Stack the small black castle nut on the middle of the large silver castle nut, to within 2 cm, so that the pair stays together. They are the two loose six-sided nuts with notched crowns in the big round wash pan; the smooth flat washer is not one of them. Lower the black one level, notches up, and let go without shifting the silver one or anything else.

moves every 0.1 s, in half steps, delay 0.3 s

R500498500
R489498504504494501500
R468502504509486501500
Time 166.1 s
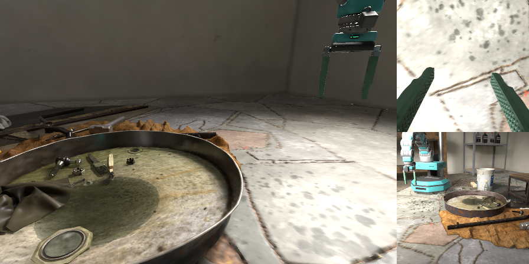C516 R587519386500600500410500543080e580407342

R445506505511480503500
R430512504513474502500
R415514509516472503500
R402516509516472503500
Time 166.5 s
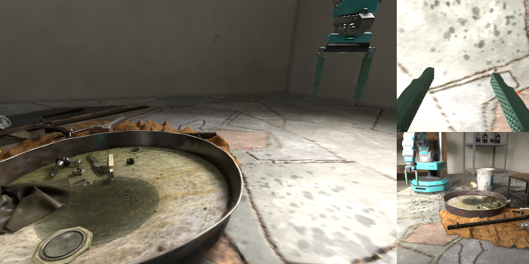C516 R581520387499600505406497534080e575406341

R397520508516470503500
R394518511516470503460
R394518509516472505500
R394522509516472505500
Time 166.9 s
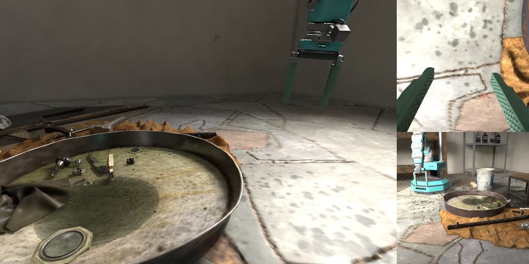C516 R560524389494598516401492512080e562407339

R393524508516470503500
R395522507518470503500
R396520509518472505500
R396520509516472505500
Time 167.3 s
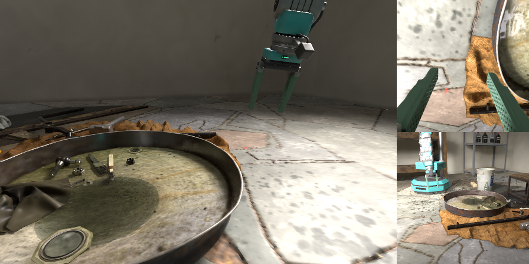C516 R536530391487596525401489489060e549412339

R394522511518470505500
R394524509518470505500
R396526509518470505500
R396526511518470505500
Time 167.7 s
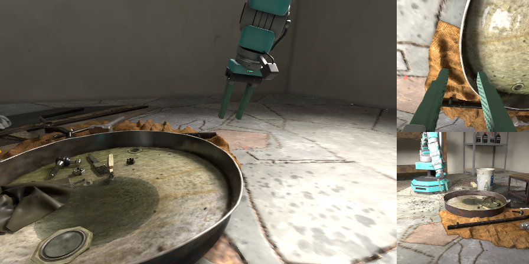C516 R513535393478592533407489466040e538418339

R397530508516472505500e444560489
R400532509518472503500
R400532509518472505500e431574476
R400532509518474505500
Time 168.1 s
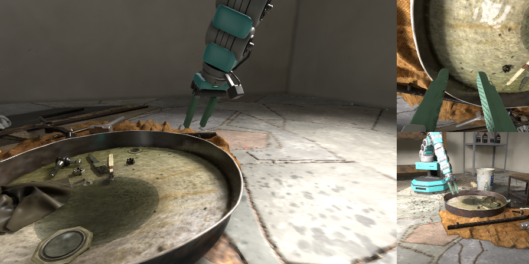C516 R489542395467587537417492445040e527430338

R402534509516476503500
R403532511514480504500
R414536507509488503500
R428534505507496502500
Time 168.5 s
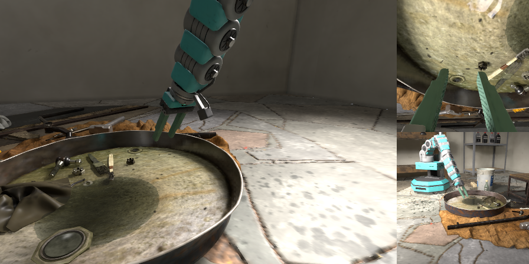C516 R470550396459583538429497430040e515442334

R442524504
R463520502
R478510503
R490500503e499510504
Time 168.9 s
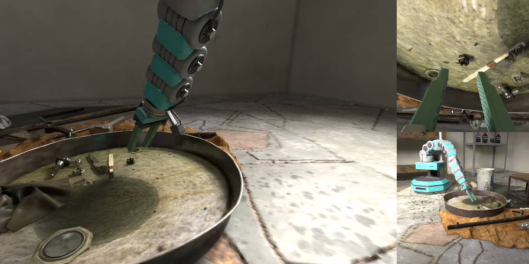C516 R451559397455580539435500424040e499458329

R496496501501500502500
hold
hold
hold
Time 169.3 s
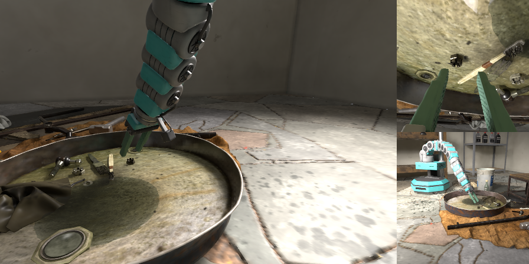C516 R448561397455580539434500425040e497461330

hold
R503494501
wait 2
R501498502
R501510510
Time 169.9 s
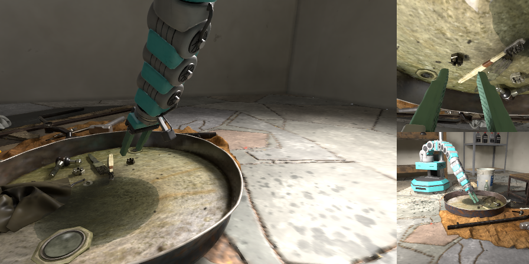C516 R449560398454580539434500425040e497460330

R500522519
R494530521
R489534516
R486526515503498501500
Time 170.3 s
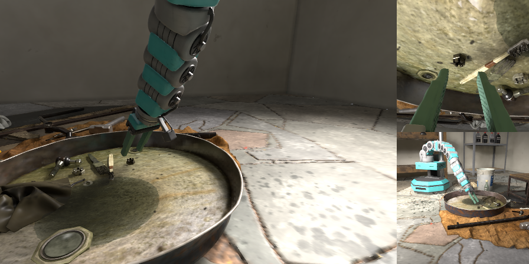C516 R448563400454580539434500424040e497464331

R486522509e500542506
R491516505
R493506504
R497500503e504512505
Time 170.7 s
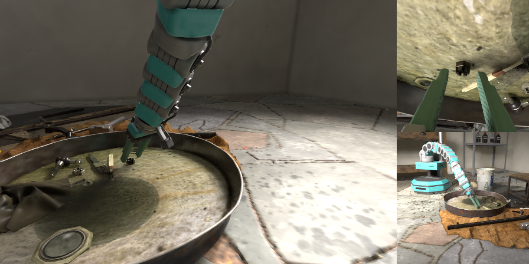C516 R446570403454580539435500424040e497474333

hold
hold
R502500499500500500460
hold
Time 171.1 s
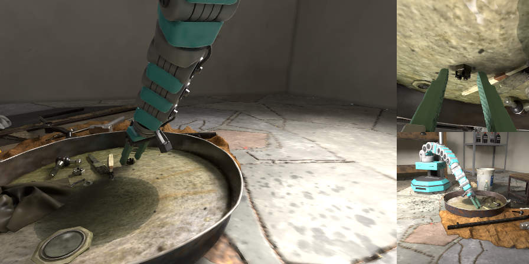C516 R445571404454580539435500424040e497475334

R501498497
hold
hold
hold
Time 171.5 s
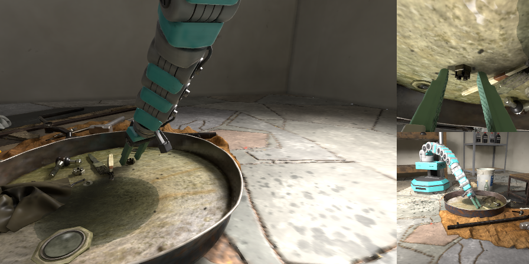C516 R445571404454580539435500424034e498475334

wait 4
R499496498
hold
hold
hold
R501484496
